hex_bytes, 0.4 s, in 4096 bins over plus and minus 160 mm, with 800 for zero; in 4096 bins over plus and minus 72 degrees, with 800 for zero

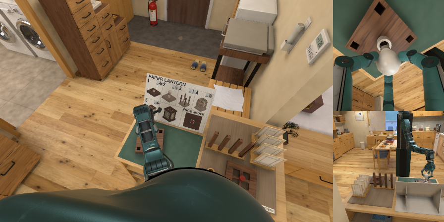R -103 812 405, 4 98 -18, 13 -18 -97, 42, tips 0 -29 152, 26 15 152, -25 15 152. Base. Camera 946, 0 83 56, 100 0 0

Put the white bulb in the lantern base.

8007EF83380780B7F9D14800800800800800800800800800800800800
